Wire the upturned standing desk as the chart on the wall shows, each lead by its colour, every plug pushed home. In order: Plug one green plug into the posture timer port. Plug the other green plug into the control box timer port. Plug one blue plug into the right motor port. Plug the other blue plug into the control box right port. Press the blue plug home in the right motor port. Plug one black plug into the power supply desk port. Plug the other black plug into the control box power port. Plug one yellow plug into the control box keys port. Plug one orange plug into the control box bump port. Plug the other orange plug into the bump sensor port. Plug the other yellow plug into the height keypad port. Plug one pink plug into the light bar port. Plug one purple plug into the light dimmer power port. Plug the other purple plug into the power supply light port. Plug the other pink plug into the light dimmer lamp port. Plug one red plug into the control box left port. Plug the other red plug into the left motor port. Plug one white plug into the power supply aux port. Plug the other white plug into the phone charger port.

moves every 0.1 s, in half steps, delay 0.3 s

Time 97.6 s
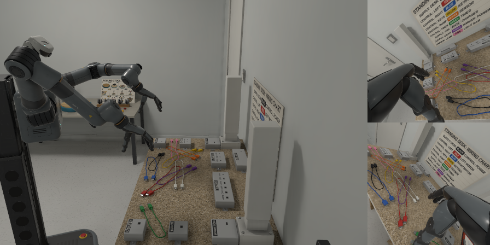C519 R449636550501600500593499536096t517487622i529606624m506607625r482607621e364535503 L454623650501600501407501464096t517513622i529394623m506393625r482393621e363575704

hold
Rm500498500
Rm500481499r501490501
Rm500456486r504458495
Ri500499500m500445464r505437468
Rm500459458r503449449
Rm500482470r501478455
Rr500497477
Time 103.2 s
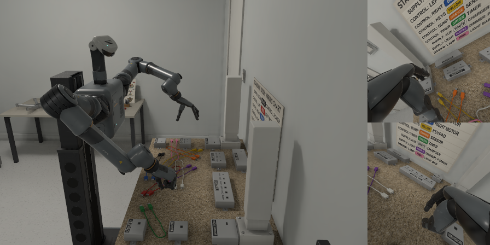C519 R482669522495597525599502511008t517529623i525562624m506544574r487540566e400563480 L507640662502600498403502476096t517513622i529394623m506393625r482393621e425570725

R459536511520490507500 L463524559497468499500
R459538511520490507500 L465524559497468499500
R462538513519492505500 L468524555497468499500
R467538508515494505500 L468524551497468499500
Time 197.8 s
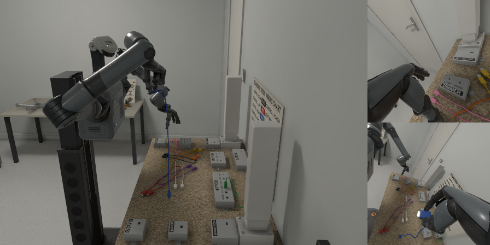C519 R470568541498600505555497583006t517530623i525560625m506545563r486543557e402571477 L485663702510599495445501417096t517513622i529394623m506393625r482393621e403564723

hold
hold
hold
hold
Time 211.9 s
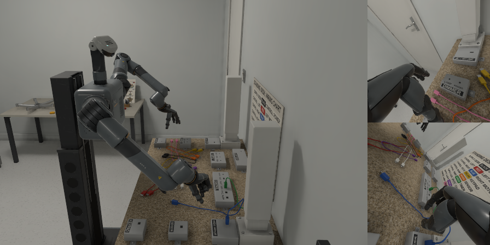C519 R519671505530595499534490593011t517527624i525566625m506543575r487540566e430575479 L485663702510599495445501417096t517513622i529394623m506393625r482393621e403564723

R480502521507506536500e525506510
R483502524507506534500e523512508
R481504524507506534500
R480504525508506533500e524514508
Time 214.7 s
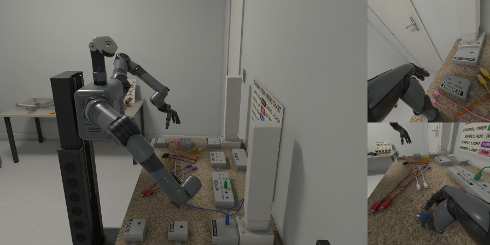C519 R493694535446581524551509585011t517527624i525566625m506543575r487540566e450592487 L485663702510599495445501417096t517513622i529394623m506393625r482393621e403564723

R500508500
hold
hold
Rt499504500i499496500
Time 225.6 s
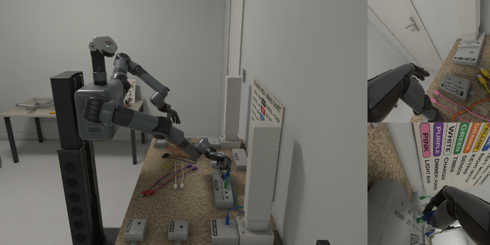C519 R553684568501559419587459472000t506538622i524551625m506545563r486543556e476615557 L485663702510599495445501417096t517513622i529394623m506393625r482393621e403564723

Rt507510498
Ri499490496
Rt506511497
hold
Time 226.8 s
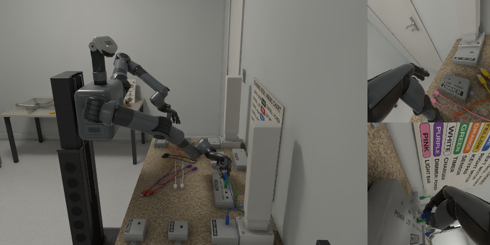C519 R553684568501559419587459472000t508536623i524553625m506545563r486543556e476615557 L485663702510599495445501417096t517513622i529394623m506393625r482393621e403564723

Rt511517494i500503500
Ri500501500
Rt508513495i500495498
Rt506509497
Rt506510497i500492498
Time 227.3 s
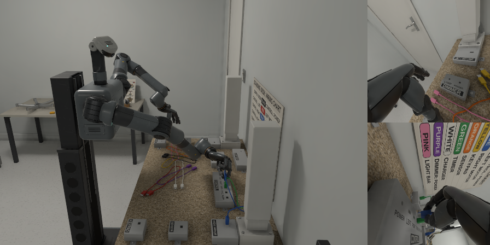C519 R553684568501559419587459472000t514541622i525561627m506545563r486543556e476615557 L485663702510599495445501417096t517513622i529394623m506393625r482393621e403564723

Rt505511496i500494498
hold
hold
R498502501499494503500
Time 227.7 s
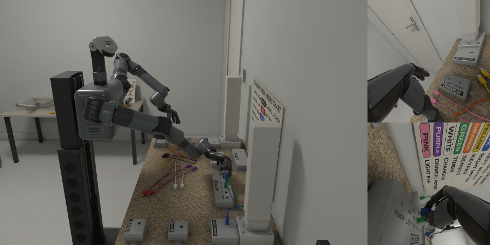C519 R553684568502559419587459472000t517543622i525564627m506545563r486543556e476615557 L485663702510599495445501417096t517513622i529394623m506393625r482393621e403564723

R496502500495486504500
R493502498493480505500
R493502498491476505500
R492504497491476505500e510476475
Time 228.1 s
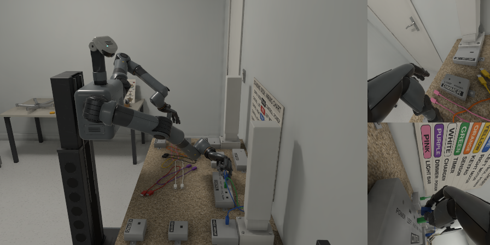C519 R553684568503559419588460475000t518544621i525566627m506545563r486543556e477615557 L485663702510599495445501417096t517513622i529394623m506393625r482393621e403564723

R490504497492476507500
R491504499492476507500
R494504500492476507500
R495504498491478505500
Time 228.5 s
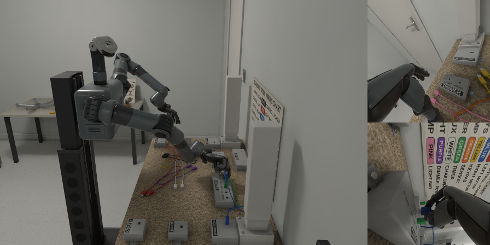C519 R552684567514555417592462491000t518544621i525566627m506545563r486543556e479611551 L485663702510599495445501417096t517513622i529394623m506393625r482393621e403564723

R495502498493482505500
R497500499
hold
hold
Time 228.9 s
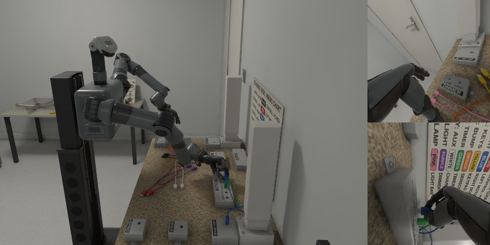C519 R550685567527550418594467511000t518544621i525566627m506545563r486543556e480607546 L485663702510599495445501417096t517513622i529394623m506393625r482393621e403564723

R498502501500496504500
R497502499500494506500
hold
R499502498500498500500
R500504500
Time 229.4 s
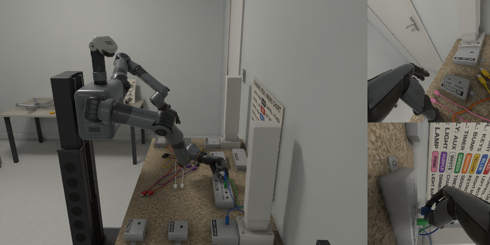C519 R550686567529550418594469515000t518544621i525566627m506545563r486543556e480605544 L485663702510599495445501417096t517513622i529394623m506393625r482393621e403564723

R500506500
hold
R498506501
R498508501
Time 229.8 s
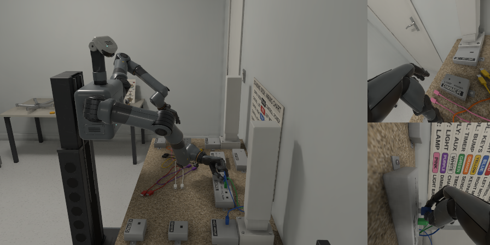C519 R550686567530550419594471517000t518544621i525566627m506545563r486543556e480605543 L485663702510599495445501417096t517513622i529394623m506393625r482393621e403564723

R500508500
hold
hold
R498508501t511508496i499493498
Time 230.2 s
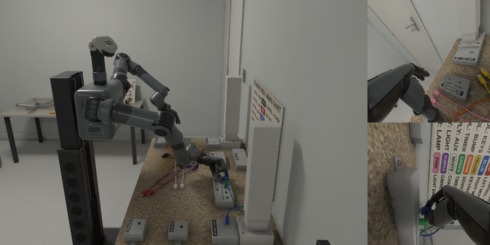C519 R550687567530550419594470517000t518545621i525566627m506545563r486543556e480606544 L485663702510599495445501417096t517513622i529394623m506393625r482393621e403564723

R498510501t512510495i500495499
R496512501t511511495i500496499
R498512501t509511495i500495499
R500514500t508510495i500495499
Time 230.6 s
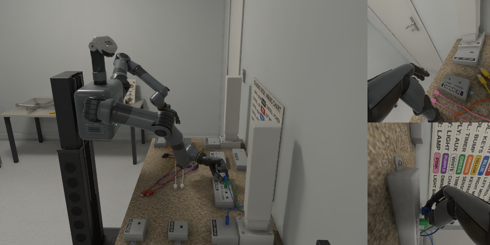C519 R550687567530550419594470517000t519545621i525567627m506545563r486543556e480606544 L485663702510599495445501417096t517513622i529394623m506393625r482393621e403564723

R500514500i500495499e499502509
R500514500
R502516499
hold
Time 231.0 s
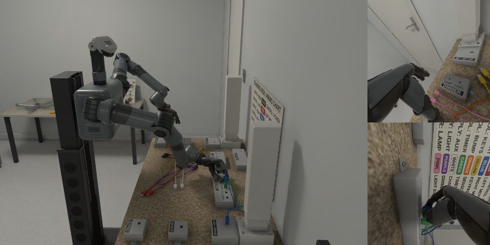C519 R549688568530550419594470517000t528547620i526571627m506545563r486543556e479608545 L485663702510599495445501417096t517513622i529394623m506393625r482393621e403564723

Rt502508496i500495499
Ri500497499
Rt504507497i500498500
Rt507506497i500498500
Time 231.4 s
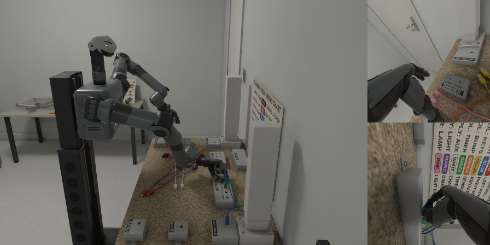C519 R549689568530550419594470517000t527549619i526572627m506545563r486543556e479607546 L484663702510599495445501417096t517513622i529394623m506393625r482393621e403564723

Rt510505497i500499499
R504508500t505502499i500499500
R506504500t499500500
R508502499t499499500i500501500
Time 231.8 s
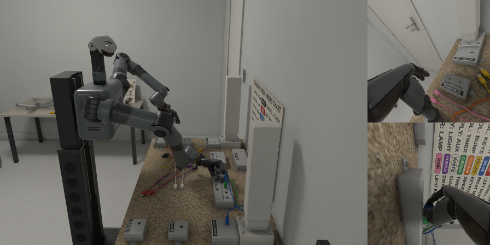C519 R549690568530550419594470517000t526550619i526574627m506545563r486543556e479608546 L485663702510599495445501417096t517513622i529394623m506393625r482393621e403564723

R508498499t499498500i500501500
R507496497t501498500i500503500
R507494495t501498500i500503500
R507494497t498483503i501504499m500499504r500499504
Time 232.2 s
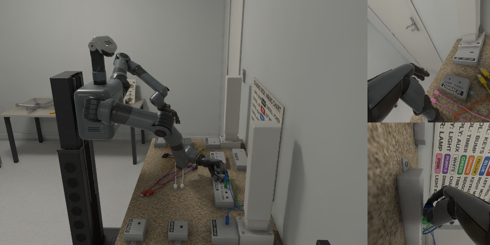C519 R549689568530550419594471517000t525548619i526574627m506545563r486543556e480607545 L485663702510599495445501417096t517513622i529394623m506393625r482393621e403564723

R506494498t494476503i500500498m500500506r500498506
Rt493477503i500496498m500500506r500498507
Rt495489502i500493499m500500506r500499505
Rt497497501m500500505r500499504
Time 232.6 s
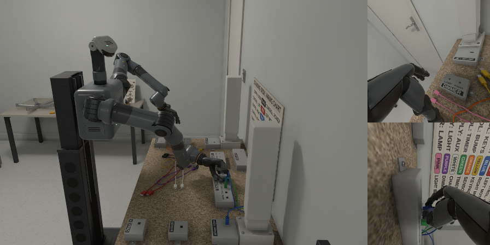C519 R550688568530550419594471517000t525545620i526578627m506545563r486543557e480607545 L485663702510599495445501417096t517513622i529394623m506393625r482393621e403564723

Rm500500504
hold
R502500499500502500500i500499500r500500501
R504498500502508499500m500500501
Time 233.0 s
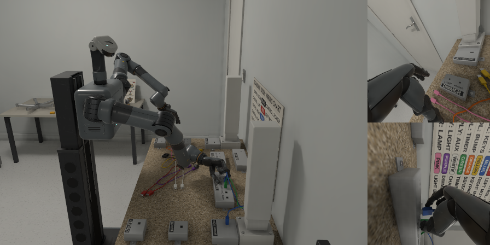C519 R551688567530550419594471517020t518522623i526573625m506544571r487541564e480606545 L485663702510599495445501417096t517513622i529394623m506393625r482393621e403564723

R504496500505514496500
R505496502507516495500
R505496502507518495500
R504496500507518495500
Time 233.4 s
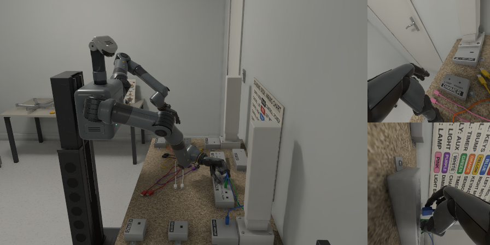C519 R551688567528551418594470514019t517522624i526571625m506544574r487540567e480607545 L485663702510599495445501417096t517513622i529394623m506393625r482393621e403564723

R505496502507518495500
R506494500506518493500
R504496500507518495500
R503498501505514496500
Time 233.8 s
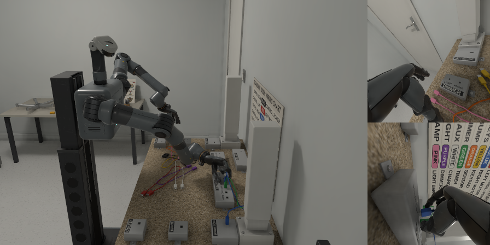C519 R552687568519554418594467500019t517522624i526571625m506544575r487540567e479610548 L485663702510599495445501417096t517513622i529394623m506393625r482393621e403564723

R503498501503510497500
hold
hold
hold
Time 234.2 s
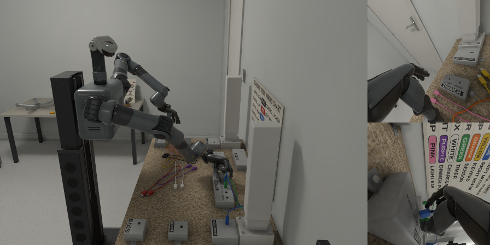C519 R553686568511557419592464488019t517522624i526571625m506544575r487540567e478613552 L485663702510599495445501417096t517513622i529394623m506393625r482393621e403564723

Rt500505500i500495500
hold
Ri500495500
Rt500504500i500495500
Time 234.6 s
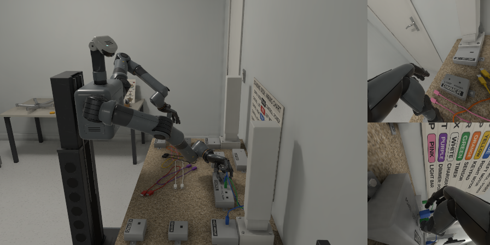C519 R553686568510557419592463485019t517522624i526571625m506544575r487540567e477614553 L485663702510599495445501417096t517513622i529394623m506393625r482393621e403564723

Rt500504500i500495500
Ri500495500
Rt500504500i500494500
Rt500504500i500494500
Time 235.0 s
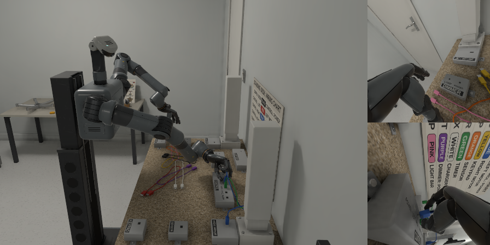C519 R553686568510557419592463485009t517528624i525564625m506544575r487540567e477614553 L485663702510599495445501417096t517513622i529394623m506393625r482393621e403564723

Rt500504500i500499500
Rt500501500i500497499
Rt501512496i499486494m500500498r500500499
Rt502523491i498475488m500500497r500500497
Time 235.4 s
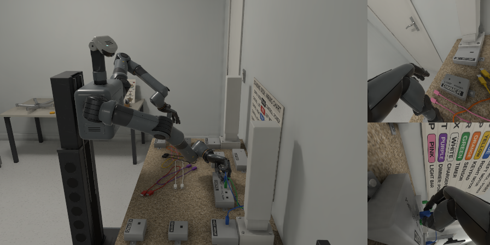C519 R553686568510557419592463485003t517532624i525559626m506544575r487540567e477614553 L485663702510599495445501417096t517513622i529394623m506393625r482393621e403564723

Rt504528488i498472486m500500497
Rm500500497r500500497
Rt505528488i498472485m500500497r500500497
Rt506530486i498470482m500500497r500500497
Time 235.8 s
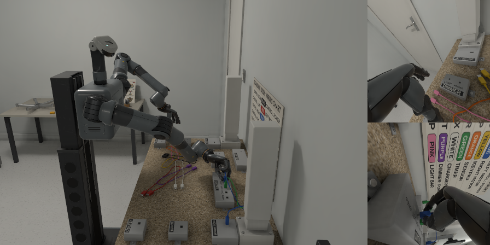C519 R553686568510557419592463485000t516534623i524556624m506544573r487540565e477614553 L485663702510599495445501417096t517513622i529394623m506393625r482393621e403564723

Rm500500497r500500497
Rm500500497r500500497
Rm500500497
Rm500500497r500501498
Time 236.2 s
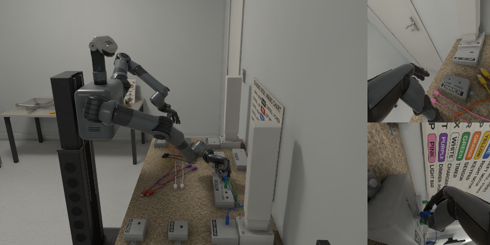C519 R553686568510557419592463485000t515535623i524556625m506544569r487540561e477614553 L485663702510599495445501417096t517513622i529394623m506393625r482393621e403564723

R498498501
Rm500501498r500501499
R498496501
Rt507530486r500501499
hold
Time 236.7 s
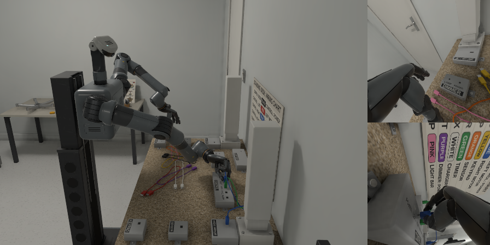C519 R553686568510557419592463485000t515535623i524556624m506544565r487541558e477614553 L485663702510599495445501417096t517513622i529394623m506393625r482393621e403564723

hold
R496500501
R496502501
R494504502
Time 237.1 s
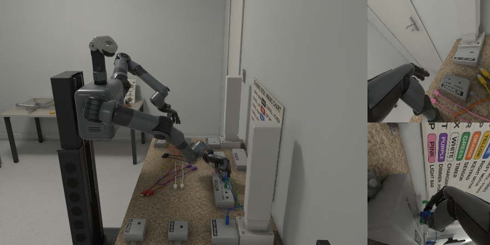C519 R553686568510557419592463485000t516535623i524556624m506545564r487542557e477614553 L485663702510599495445501417096t517513622i529394623m506393625r482393621e403564723

R494508502
R494510502
R494512500
R492514501
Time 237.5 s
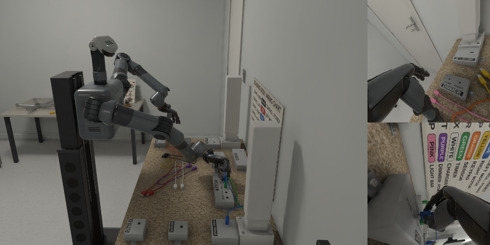C519 R553686568510557419591462485000t516535623i524556625m506545564r487542557e477614553 L485663702510599495445501417096t517513622i529394623m506393625r482393621e403564723

R492516501
R494518500
R494520500t508528487i498467481r500501499
hold
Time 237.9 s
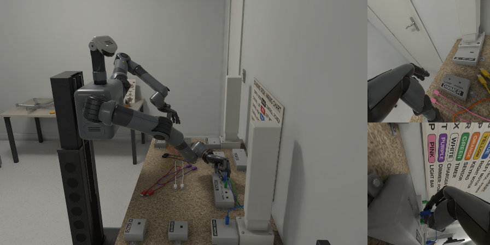C519 R553687568510557418591462485000t515536622i524557625m506545564r487542557e477615553 L485663702510599495445501417096t517513622i529394623m506393625r482393621e403564723

R494516500
hold
hold
R493516498
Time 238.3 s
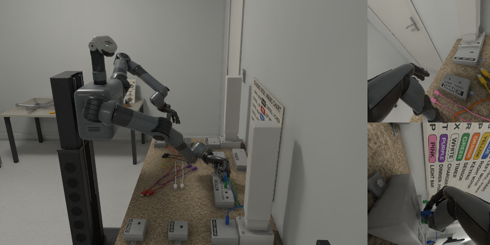C519 R552688568511557418591461485000t515537622i524557625m506545564r486543556e477616554 L485663702510599495445501417096t517513622i529394623m506393625r482393621e403564723

hold
R492518497
R492520497e500500500
R492522497
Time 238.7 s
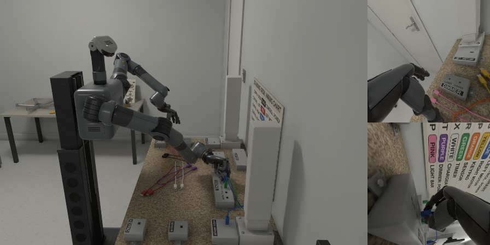C519 R552688568511557418591461485000t515537622i524557625m506545564r486543556e477616554 L485663702510599495445501417096t517513622i529394623m506393625r482393621e403564723

Rt509527487
R493516498
hold
hold
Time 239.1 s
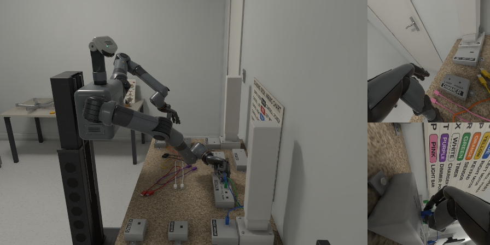C519 R552689568511557418591461485000t515537622i524557625m506545564r486543556e477615554 L485663702510599495445501417096t517513622i529394623m506393625r482393621e403564723

R496512500
R497508499
R499502498
R502496499t510528487
R502494499
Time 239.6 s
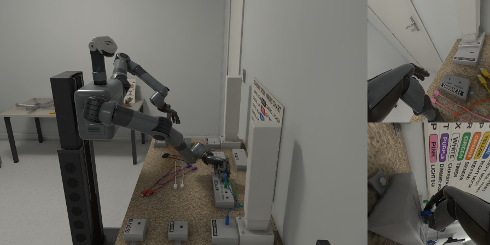C519 R552688568511557418591461485000t515537622i524557625m506545564r486543556e477615554 L485663702510599495445501417096t517513622i529394623m506393625r482393621e403564723

R500494500
hold
hold
hold
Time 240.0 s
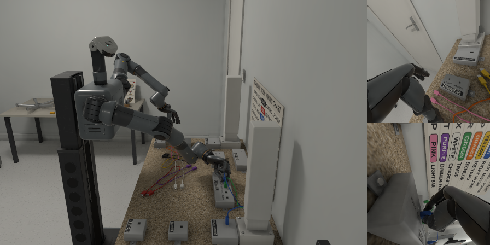C519 R553688568510557419592463485000t516535623i524556625m506545564r486543556e477614553 L485663702510599495445501417096t517513622i529394623m506393625r482393621e403564723

hold
R498494501
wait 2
R501496502t506524490i498476487
R500500500t502508498i499491497
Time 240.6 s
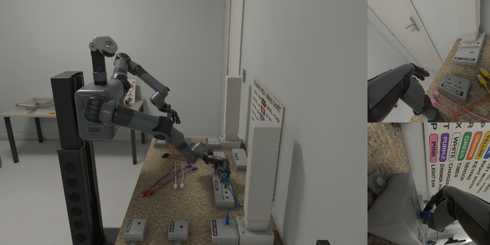C519 R553688568510557419592463485000t517535623i524556624m506545564r486543556e477614553 L485663702510599495445501417096t517513622i529394623m506393625r482393621e403564723

Rt500499500i500501500
R498500501i500502500
Rt501499500i500502500
Rt501499500i500502500
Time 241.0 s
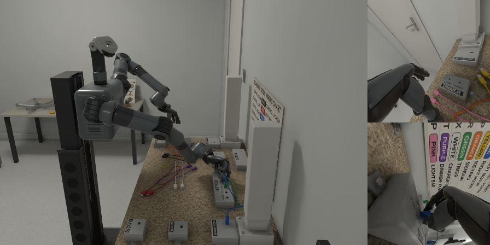C519 R553688568510557419592463485001t516533623i524556625m506545564r486543556e477614553 L485663702510599495445501417096t517513622i529394623m506393625r482393621e403564723

Rt501495500i501505500m500500502r500499502
Rt501492500i501508500m500499505r500499505
Rt500494500m500498507r500499505
Rt499498500m500499507r500499505
R500502500m500500506r500499505
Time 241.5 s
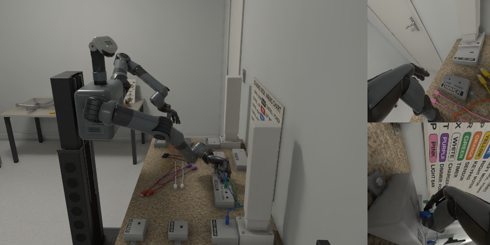C519 R553688568510557419592463485006t517530623i525560625m506545564r486543556e477614553 L485663702510599495445501417096t517513622i529394623m506393625r482393621e403564723

R500504500r500499505
R499504498
Rt501500500m500500501
hold
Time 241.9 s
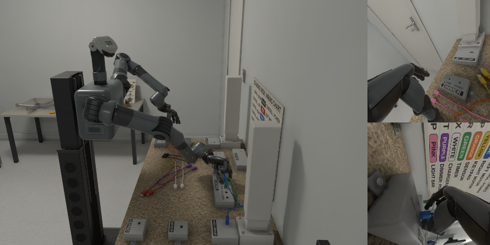C519 R553688568510557419592463485014t517525623i525567625m506543572r487541562e477614554 L485663702510599495445501417096t517513622i529394623m506393625r482393621e403564723

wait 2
R500502500e492522486
Rt502499501e484544476
Re479552478
Rt502498501e475552484
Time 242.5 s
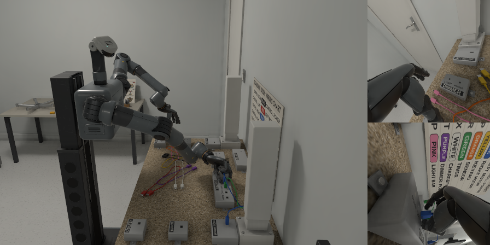C519 R552688568510557419592463485013t516526623i525567625m506544575r487541566e477615554 L485663702510599495445501417096t517513622i529394623m506393625r482393621e403564723

Re472550489
Re472548494
Rt501497500e470548499
Re467546504
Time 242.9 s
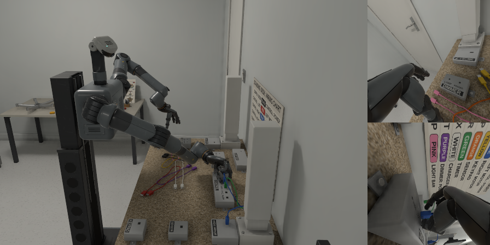C519 R552688568509558419592463484012t517527624i525567625m506544575r487541566e473625550 L485663702510599495445501417096t517513622i529394623m506393625r482393621e403564723

R500502500e467542508
Rt502497501e468538512
R500502500e468534517
Re469532519
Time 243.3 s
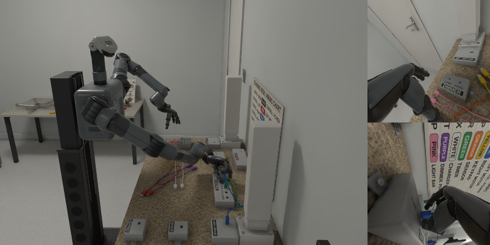C519 R552688568509558419592463484012t517526623i525567625m506544575r487541566e467634550 L485663702510599495445501417096t517513622i529394623m506393625r482393621e403564723

Re468528523
Re469524525
R500502506t501495500i500502500
R500496517e492502523
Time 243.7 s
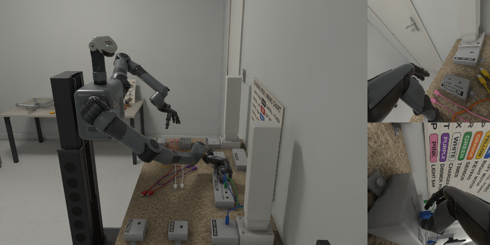C519 R553688568509558419592463484013t517526624i525567625m506544575r487541566e461642553 L485663702510599495445501417096t517513622i529394623m506393625r482393621e403564723

R497486527
R492472535
R484454530t500502500
R469438519t499503500
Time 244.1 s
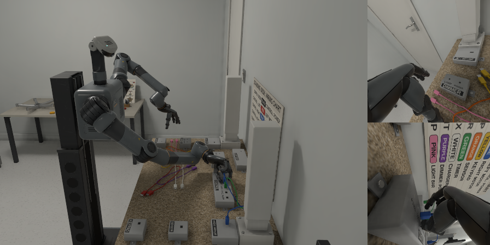C519 R553688569509558419592463484016t517523624i525568625m506544575r487541566e457644558 L485663702510599495445501417096t517513622i529394623m506393625r482393621e403564723

R453436495500496500500
R441440474499490503500
R439452457497482503500
R442464449495474504500
